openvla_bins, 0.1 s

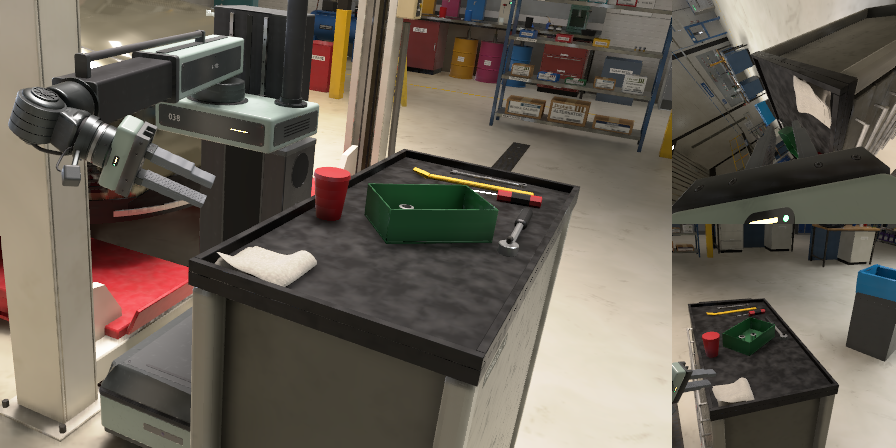R -208 -54 1001, 89 41 22, -46 72 52, 29. Camera 1414, 9 -93 -36

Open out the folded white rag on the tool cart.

127 135 131 128 128 128 68
